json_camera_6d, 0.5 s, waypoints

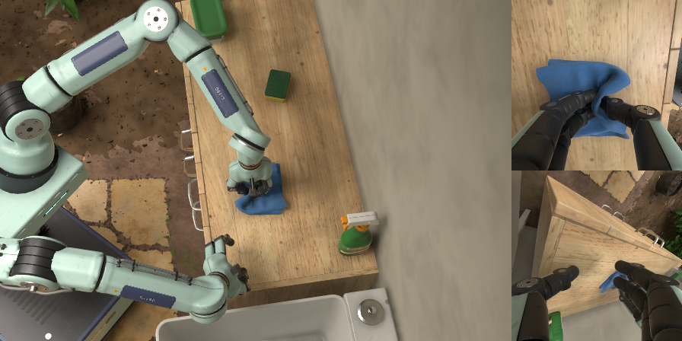R -58 230 1700, 18 -18 97, -53 -84 -6, 60, tips 0 -42 176, 15 40 178, -15 40 178. L -13 52 1830, 0 44 90, -99 13 -6, 0, tips 0 14 176, 15 -7 177, -15 -6 177. Camera 2509, 1 -44 -90
{"right": {"position": [-0.058, 0.230, 1.700], "rotation": [-0.827, 0.504, 0.249, -0.533, -0.844, -0.061], "gripper": 0.060, "thumb": [0.000, -0.042, 0.176], "index": [0.015, 0.040, 0.178], "middle": [-0.015, 0.040, 0.178]}, "left": {"position": [-0.013, 0.052, 1.830], "rotation": [0.148, 0.887, -0.437, -0.989, 0.134, -0.064], "gripper": 0.000, "thumb": [0.000, 0.014, 0.176], "index": [0.015, -0.007, 0.177], "middle": [-0.015, -0.006, 0.177]}}

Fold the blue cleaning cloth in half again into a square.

{"right": {"position": [-0.057, 0.230, 1.700], "rotation": [-0.827, 0.504, 0.248, -0.533, -0.844, -0.062], "gripper": 0.060, "thumb": [0.000, -0.042, 0.176], "index": [0.015, 0.040, 0.178], "middle": [-0.015, 0.041, 0.178]}, "left": {"position": [-0.016, 0.038, 1.796], "rotation": [0.149, 0.887, -0.438, -0.989, 0.130, -0.073], "gripper": 0.000, "thumb": [0.000, -0.014, 0.161], "index": [0.015, 0.014, 0.167], "middle": [-0.015, 0.016, 0.167]}}
